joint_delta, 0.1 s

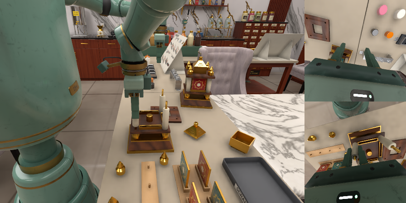R joints 92 8 -117 111 -123 76 -96, 309 -1 134, 0 0 -100, 0 100 0, 19. L joints 64 71 -69 101 112 -103 57, 419 418 201, 0 0 -100, 7 100 0, 59. Torso joints 456. Base. Camera 325 -437 386, 7 89 -44, 100 -7 2

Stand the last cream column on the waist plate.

R493498495493495495501494 B500500500
